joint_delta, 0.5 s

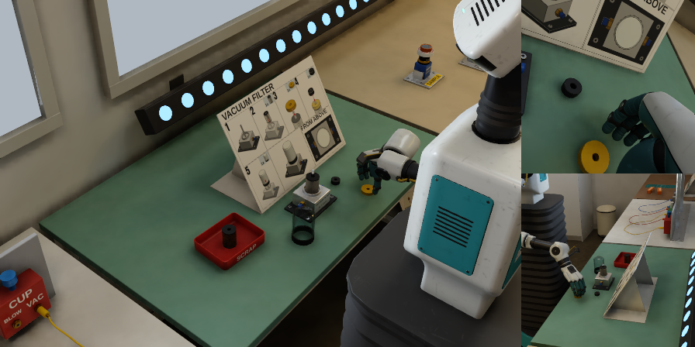R joints -4 29 85 8 -50 37, 417 -468 33, 0 0 -100, 86 -50 0, 52, tips 15 13 124, 21 80 125, 4 80 125, -13 81 122, -28 83 109. Torso joints 453. Base. Camera -227 793 1161, 50 -60 -62, -77 -64 0

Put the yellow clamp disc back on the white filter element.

R513482456487528488482t500509500i500492500m500492500r500489500l500491500 B500500500
